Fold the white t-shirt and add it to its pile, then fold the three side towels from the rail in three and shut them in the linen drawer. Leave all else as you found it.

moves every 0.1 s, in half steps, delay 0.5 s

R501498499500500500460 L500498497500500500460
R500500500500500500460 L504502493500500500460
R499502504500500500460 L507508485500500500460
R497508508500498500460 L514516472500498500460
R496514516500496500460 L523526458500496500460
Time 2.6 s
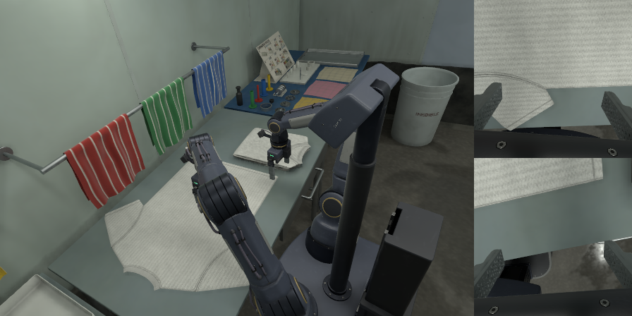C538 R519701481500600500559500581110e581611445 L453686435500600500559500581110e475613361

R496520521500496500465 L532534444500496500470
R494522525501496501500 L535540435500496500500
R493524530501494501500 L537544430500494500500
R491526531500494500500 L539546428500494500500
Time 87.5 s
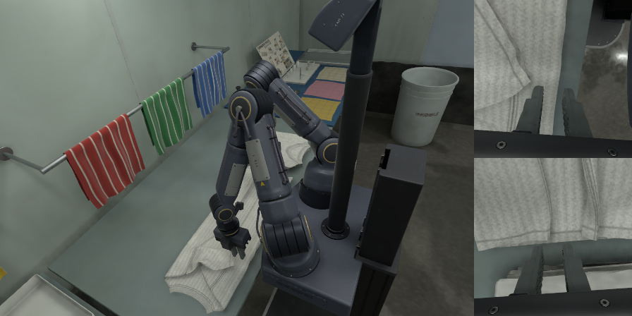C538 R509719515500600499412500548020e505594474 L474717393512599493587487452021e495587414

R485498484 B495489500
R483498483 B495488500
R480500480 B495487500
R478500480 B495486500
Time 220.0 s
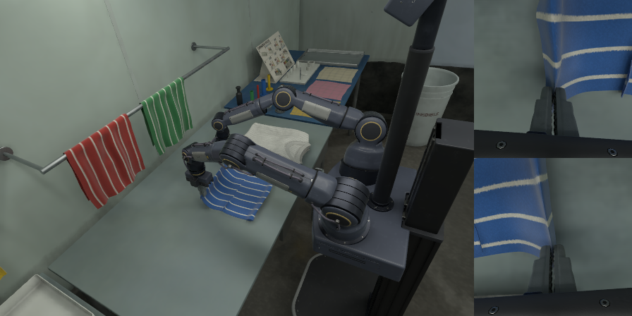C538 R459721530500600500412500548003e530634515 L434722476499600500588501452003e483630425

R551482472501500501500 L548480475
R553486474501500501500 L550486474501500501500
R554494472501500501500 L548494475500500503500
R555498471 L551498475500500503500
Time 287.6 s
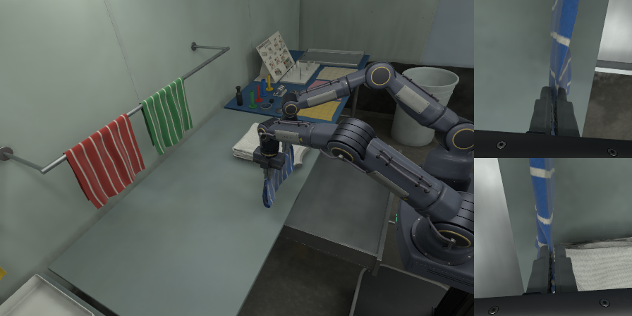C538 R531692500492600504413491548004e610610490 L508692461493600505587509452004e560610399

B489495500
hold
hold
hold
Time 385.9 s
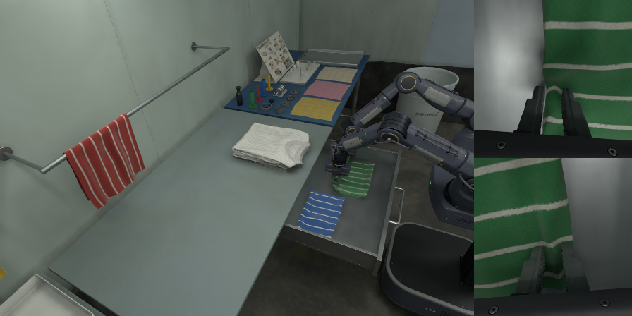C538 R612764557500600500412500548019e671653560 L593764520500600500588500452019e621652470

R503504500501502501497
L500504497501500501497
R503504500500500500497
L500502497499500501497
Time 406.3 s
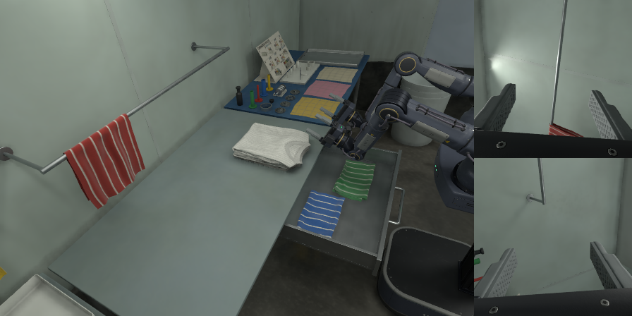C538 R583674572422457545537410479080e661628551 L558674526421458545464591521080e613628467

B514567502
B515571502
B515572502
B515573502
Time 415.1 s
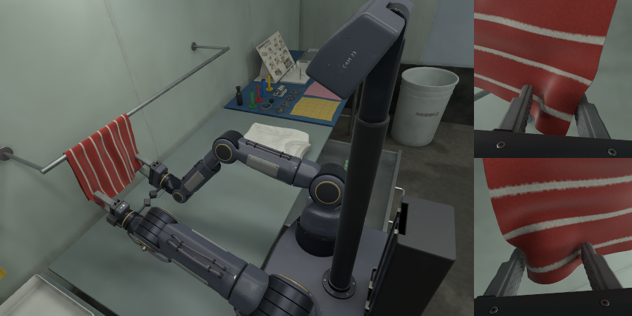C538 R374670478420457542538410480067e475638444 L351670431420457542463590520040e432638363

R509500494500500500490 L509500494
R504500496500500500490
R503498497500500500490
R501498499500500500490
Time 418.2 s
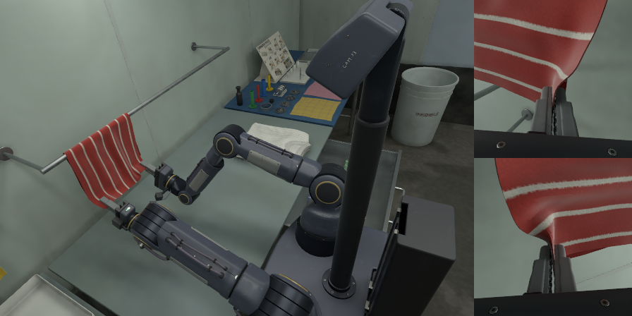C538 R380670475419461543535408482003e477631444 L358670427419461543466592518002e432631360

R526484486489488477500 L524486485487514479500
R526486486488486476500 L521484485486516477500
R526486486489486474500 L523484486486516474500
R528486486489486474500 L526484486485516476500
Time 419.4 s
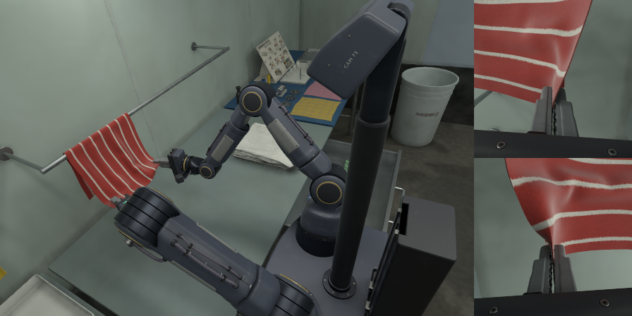C538 R398663466405507529494400504003e502597447 L375663418425507566507600497002e444597337

R527454485483494474500 L527454485488508470500
R527458488483494474500 L528458486486508472500
R528452489483494474500 L527454488488506473500
R533450488486496477500 L528452486489504474500
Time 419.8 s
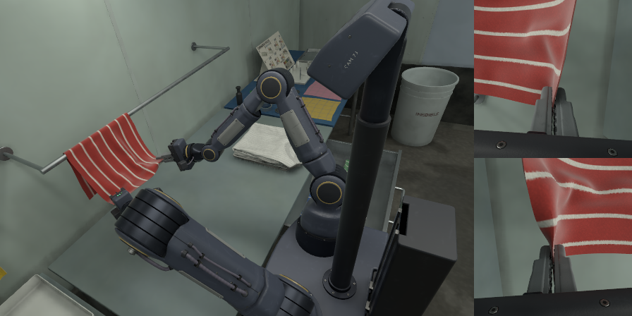C538 R404657463406526520476404514003e516588445 L380657415434526570524596487002e452588326

R536446485489498480500 L531448483489502480500
R533442482493500482500 L531444481489500486500
R534438483497502486500 L533440482490496490500
R536436482500504489500 L533436482490494493500
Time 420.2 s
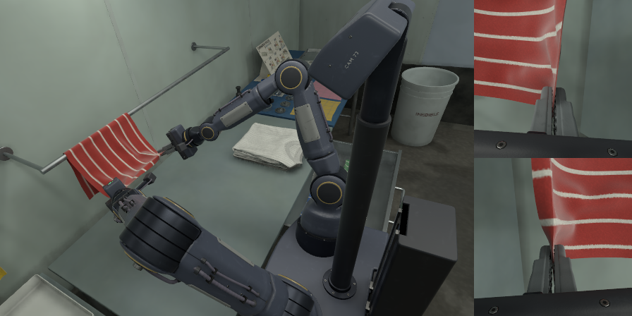C538 R408649460411543513460411522003e528582444 L384649412444543571541589479002e459583316

R536438482499506490500 L533436482492494494500
R534438481499506490500 L531438481490494496500
R536440482502506490500 L530442479490492496500
R536438482502506490500 L533442479490492496500
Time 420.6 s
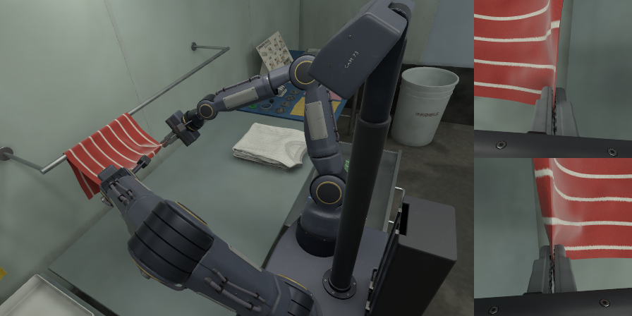C538 R415637457420559507445422529003e537579442 L391637409454558567554578470002e465580311

R537440481502506490500 L534442478490492496500
R536446482502506490500 L534444478489492497500
R537448481504508490500 L534446481489492497500
R536448479504508490500 L536446479489492497500
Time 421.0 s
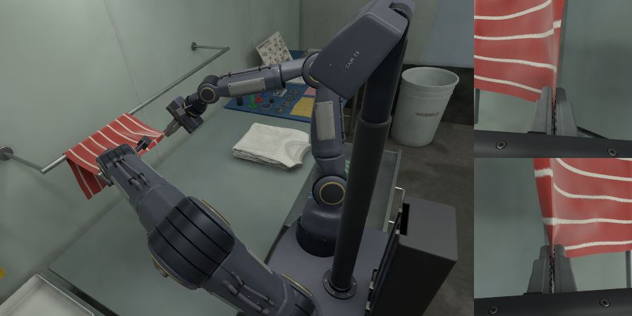C538 R422624454425565509440426532003e544577437 L397625405454564561559574468002e473577308

R537448478504508490500 L537446478487492498500
R538452479503506489500 L538450479487492498500
R541458479503506489500 L538456479487492498500
R541464479503508486500 L537464478487492496500
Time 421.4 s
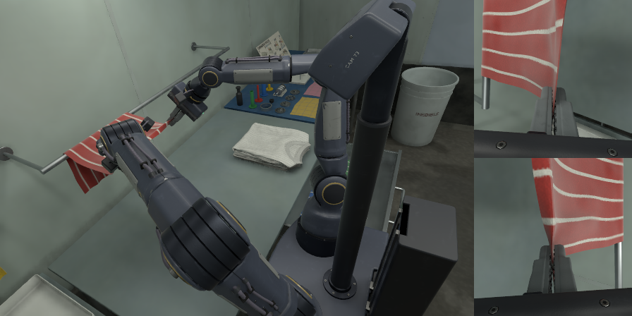C538 R429612450430570513437430534003e549576435 L403613401452570554563570466002e478576306

R543472478502508484500 L540472478485490493500
R541478476503508483500 L544478476483490491500
R540484478502506484500 L541484479485492493500
R537488478500506486500 L537486481486494494500
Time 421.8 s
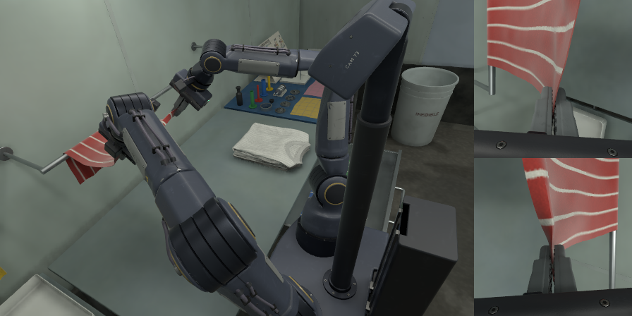C538 R437602446436575519434434535003e551575434 L410602396450574545566566464002e480576305

R527490485500504489500 L526490486489496494500
R518494490500502492500 L517494489493498496500
hold
L506498497
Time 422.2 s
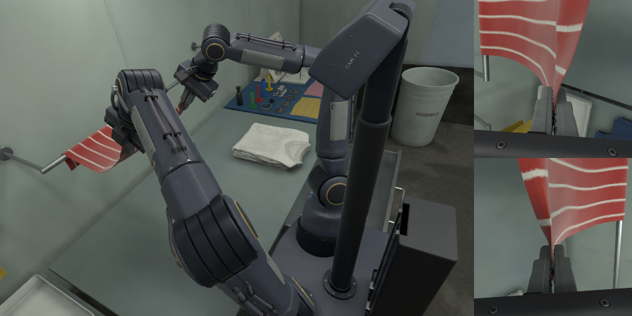C538 R445596442445580523429440538003e551575433 L418596392451580534571559462002e481575307

hold
hold
hold
hold
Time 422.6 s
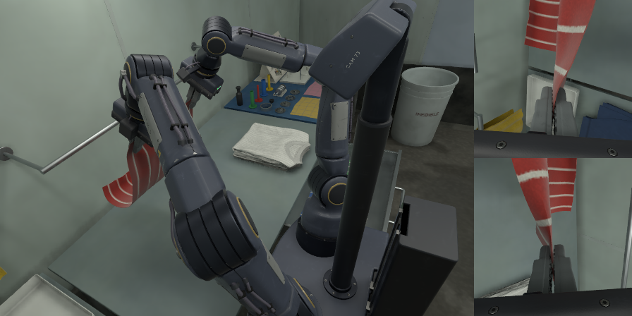C538 R451594439453584525425446540003e550575433 L424594389453584526574553460002e481575308

hold
hold
hold
hold
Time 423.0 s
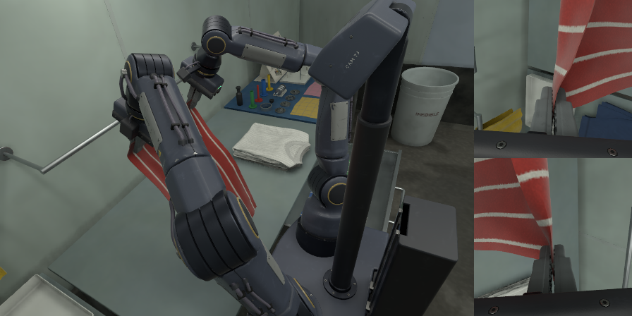C538 R451594439453585525425447540003e550575433 L424594389453585525574553460002e481575308

hold
hold
hold
hold
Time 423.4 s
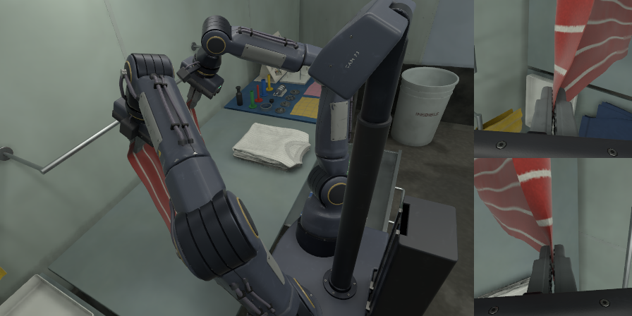C538 R451594439453585525425447540003e550575433 L424594389453585525574553460002e481575308

hold
hold
hold
hold
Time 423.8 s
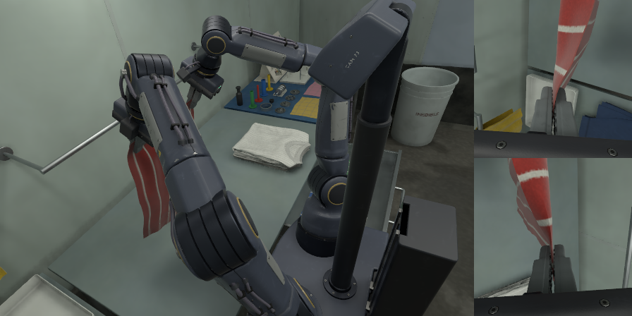C538 R451594439453585525425447540003e550575433 L424594389453585525574553460002e481575308

hold
hold
hold
hold
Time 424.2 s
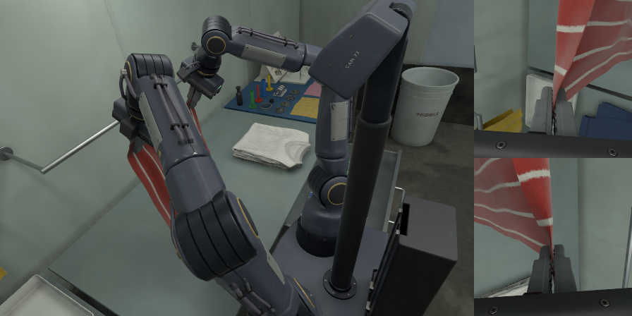C538 R451594439453585525425447540003e550575433 L424594389453585525574553460002e481575308

hold
hold
hold
hold
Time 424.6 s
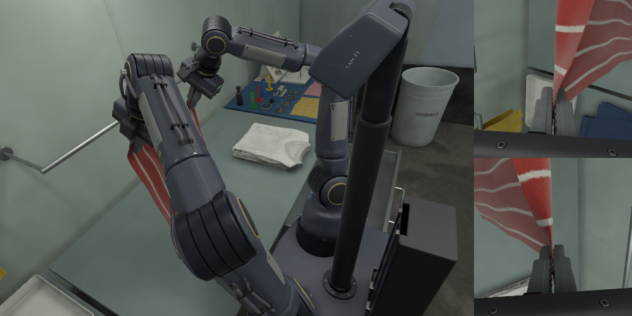C538 R451594439453585525425447540003e550575433 L424594389453585525574553460002e481575308

hold
hold
hold
hold
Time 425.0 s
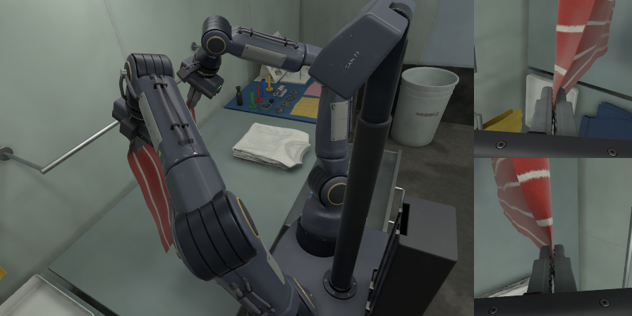C538 R451594439453585525425447540003e550575433 L424594389453585525574553460002e481575308

hold
hold
hold
hold
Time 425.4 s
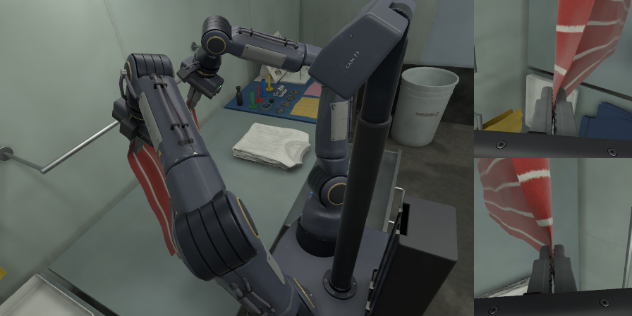C538 R451594439453585525425447540003e550575433 L424594389453585525574553460002e481575308

hold
hold
hold
hold
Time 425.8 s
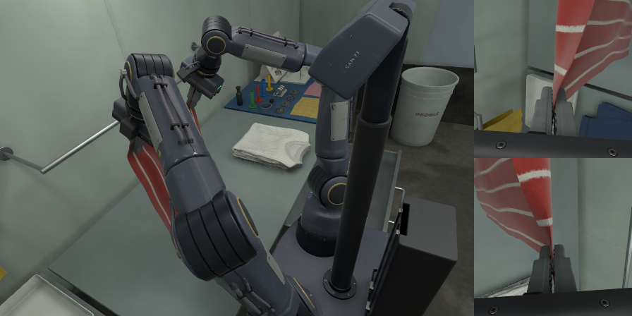C538 R451594439453585525425447540003e550575433 L424594389453585525574553460002e481575308

hold
hold
hold
hold
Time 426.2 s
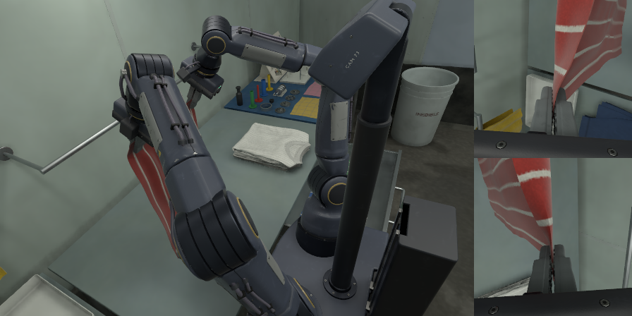C538 R451594439453585525425447540003e550575433 L424594389453585525574553460002e481575308

hold
hold
hold
hold
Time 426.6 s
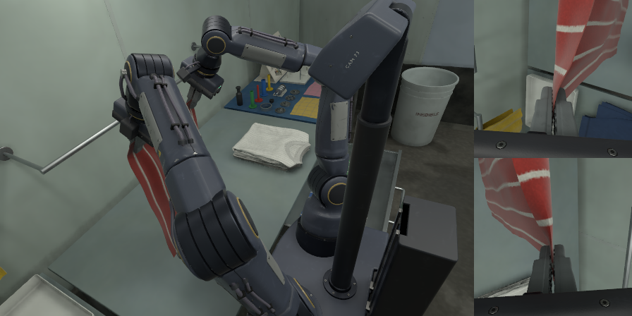C538 R451594439453585525425447540003e550575433 L424594389453585525574553460002e481575308

hold
hold
hold
hold
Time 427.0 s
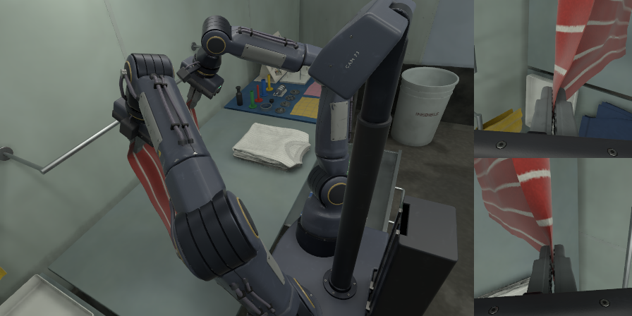C538 R451594439453585525425447540003e550575433 L424594389453585525574553460002e481575308

hold
hold
hold
hold
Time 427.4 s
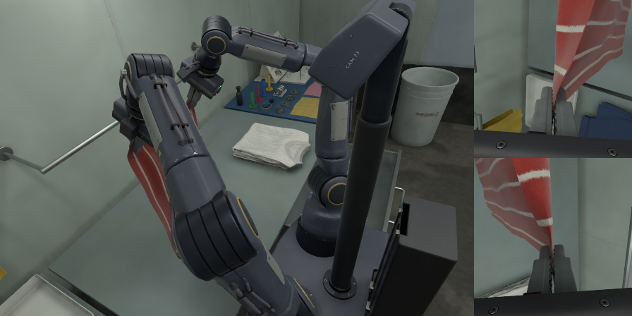C538 R451594439453585525425447540003e550575433 L424594389453585525574553460002e481575308

hold
hold
hold
hold
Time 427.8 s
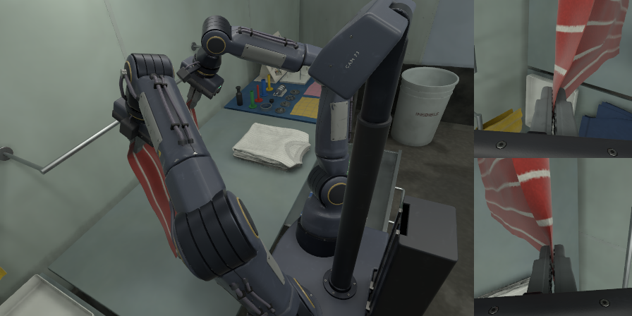C538 R451594439453585525425447540003e550575433 L424594389453585525574553460002e481575308

hold
hold
hold
hold
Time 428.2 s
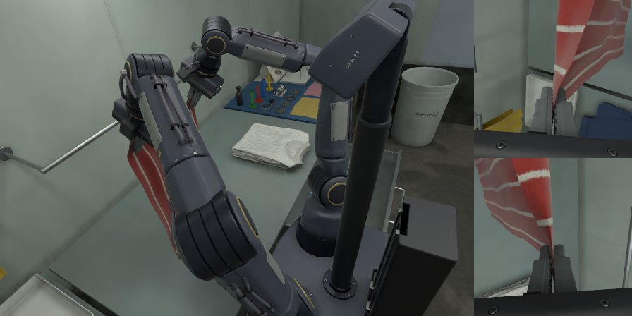C538 R451594439453585525425447540003e550575433 L424594389453585525574553460002e481575308

hold
hold
R496500501 L496500501
R487502507 L486502506
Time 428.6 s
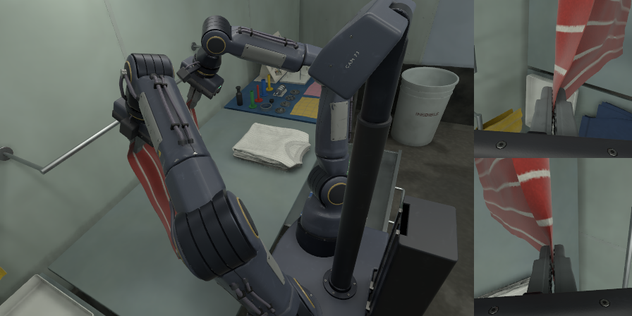C538 R451594439453585525425447540003e550575433 L424594389453585525574553460002e481575308

R473506518501500501500 L472506514499498501500
R462508524 L459510521500498503500
R449510531503500503500 L446512528
R442512535 L439512529503500503500
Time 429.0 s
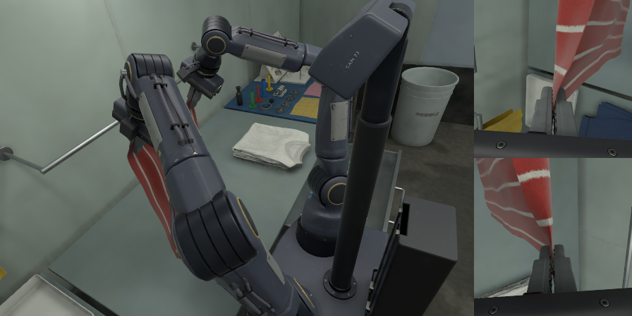C538 R451594439453585525425447540003e550575433 L424594389453585525574553460002e481575308

R437512536501500504500 L436514532
R437514536501500504500 L436514532501500504500
R437512536 L437514533501500504500
R436512535503500503500 L436514532
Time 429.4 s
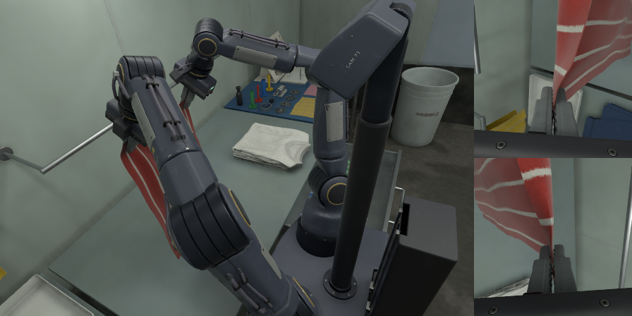C538 R444596443453584526425446540003e546575432 L417596392452584525574554460002e479575312

R439514532501500504500 L440516531503500503500
R443516528501500504500 L443518528
R450518526501500504500 L450518526501500504500
R456520524503500503500 L456522524
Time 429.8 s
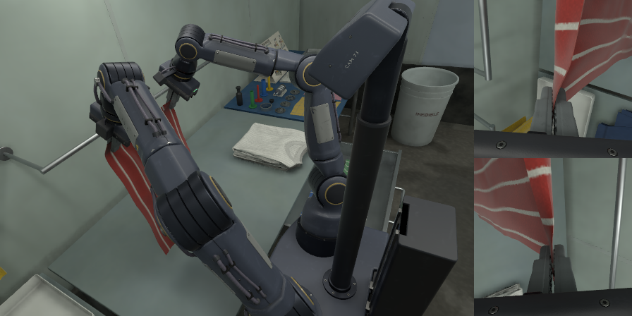C538 R431599451451583526427444539003e535576432 L403599399451583526573555461002e472577321

R460522522503500503500 L462524521501500504500
R462524521501500504500 L464526521
R463526519501500504500 L466526519503500503500
R464526521 L463526519503500503500
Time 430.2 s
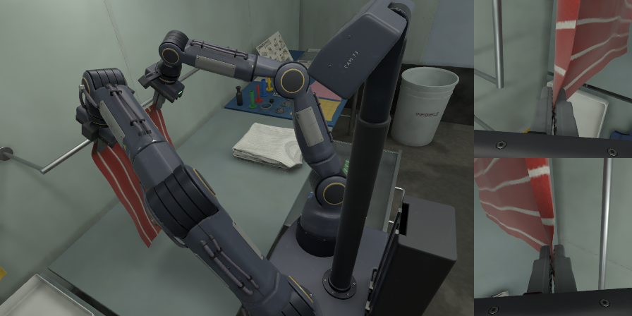C538 R418602458450582527428443539003e523580433 L390603406450582527573557461002e465581330

R464526521503500503500 L463526519501500504500
R466522519 L464526518
R472524517503500503500 L470524515
R473526512 L474522511503498503500
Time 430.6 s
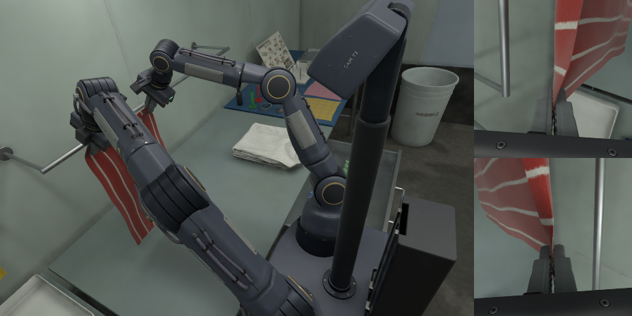C538 R409607462448581528429441538003e514583434 L382608411448581527571559462002e460584336

R480526511500500503500 L482522507
R487524507 L489522503
R497522503 L496522501
R503522497 L503522497
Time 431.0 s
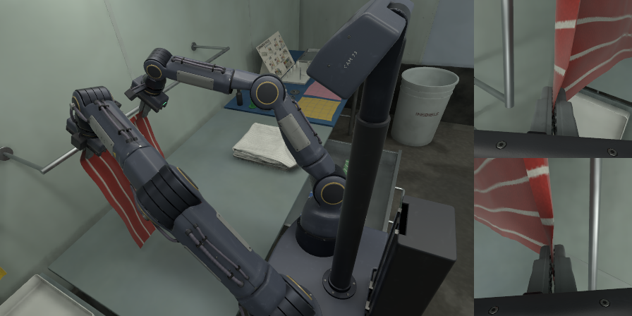C538 R401613467447580529430440537003e508587435 L374614415447580528570560462002e456589341

R510522493 L510524493
R517524489501500499500 L517524489499500499500
R526528486499500496500 L526528486497500497500
R533530482497500494500 L533530482497500494500
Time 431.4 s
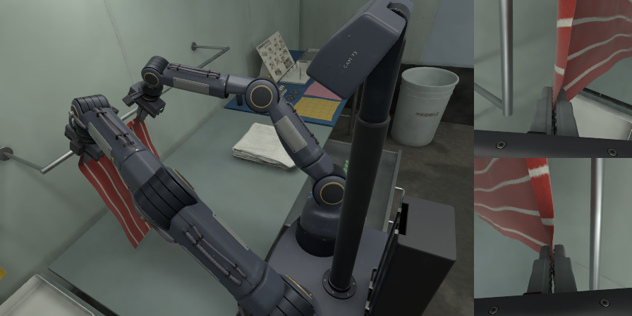C538 R397619469446579529430439537003e504590437 L370619417446579528570561463002e453591343

R540532481497500494500 L540532478497500494500
R544532476497500494500 L544534476497500494500
R550536476496500493500 L548536475496500493500
R553538476496500493500 L548538475494500491500
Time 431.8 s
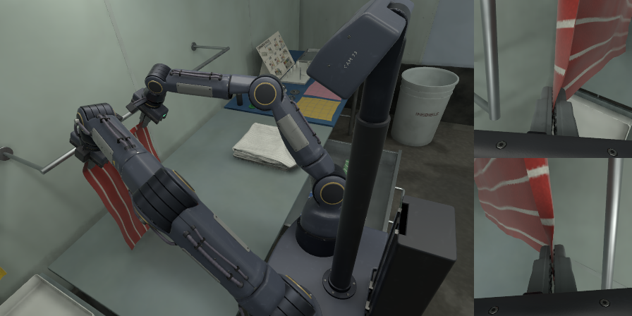C538 R399624468446579529430439537003e507589437 L372624415446579528570561463002e454590341

R553542474494500491500 L553540474494502491500
R553544471494500491500 L554542472496500490500
R553544471494500491500 L554544469496500490500
R554546469496500490500 L554546469496500490500
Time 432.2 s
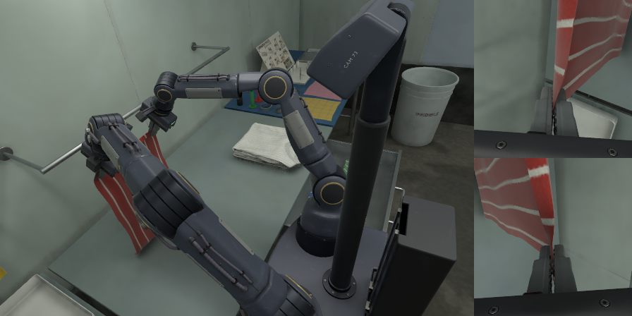C538 R406630464449581528428442538003e514585437 L378630412448581526572558462002e458586334

R555546468496500490500 L557548469494500491500
R555546468496500490500 L557548469494500491500
R557548469496500490500 L557548469494500489500
R557548472494500491500 L557548469494500489500
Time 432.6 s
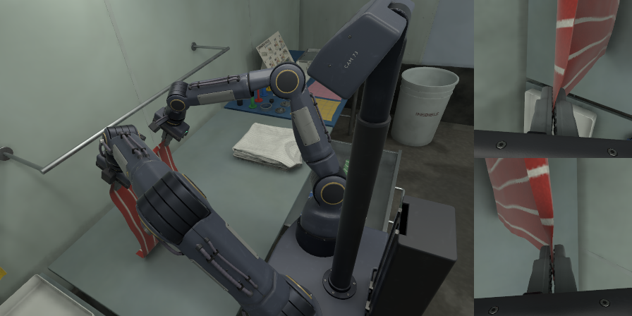C538 R417640458454585525425448540003e521581437 L390640406454586524576552460002e462582329

R558548474493500490500 L557548469494500491500
R560550472493500490500 L558550468494500491500
R554548472496500490500 L554548469496500490500
R553550471497500491500 L553550471496500490500
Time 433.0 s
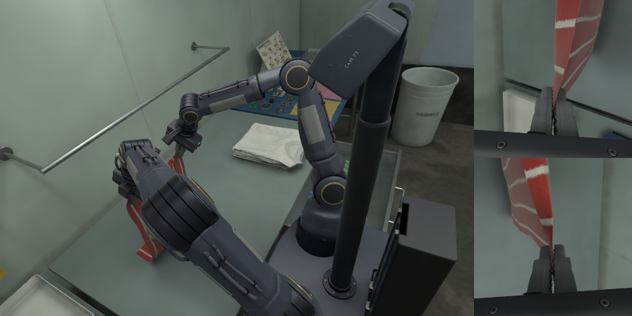C538 R427649453459589522422454541003e528579436 L400649401459589521578546458002e465580323

R550550471496500493500 L550548471496500493500
R553550471496500493500 L551548472496500493500
R553550471494500491500 L551550472494500491500
R553552471494500491500 L553552474494500491500
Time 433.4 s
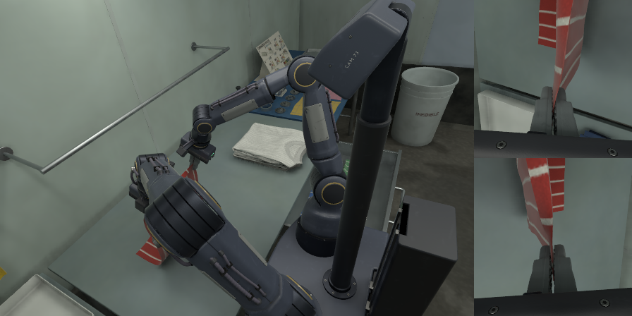C538 R440661447466592518419461543003e533578436 L413661394465592517581539457002e468579320

R551550472496500493500 L551552475496500493500
R551550472497500491500e496498490 L551552472496500493500e506498509
R551548472496500493500 L551550472497500491500
R553548474496500493500 L550548474497500491500
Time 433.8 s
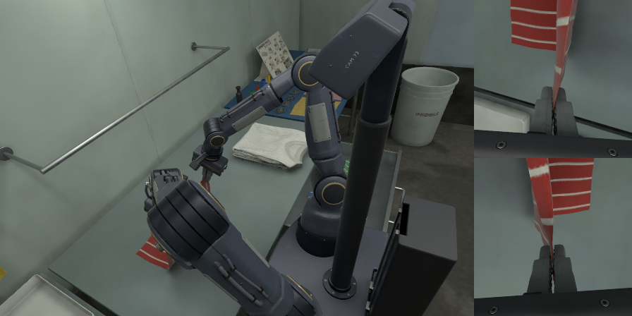C538 R449670442470594516417466544003e535577436 L422670389470594515583534456002e470578318

R553550474497500494500 L550548474497500494500
R551550472497500494500 L548546475496500496500
R547548474497500494500 L545546475497500494500
R543544478 L543544475497500494500
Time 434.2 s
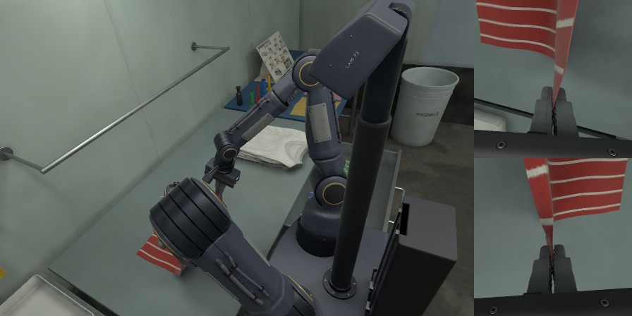C538 R461682435476596513415473545003e536577435 L433682383476596512585527455002e471578318

R544544476499500496500 L545544475
R543538478499500496500 L544540479499500496500
R528524486497500497500 L528524486
R511508494 L511508494499500499500
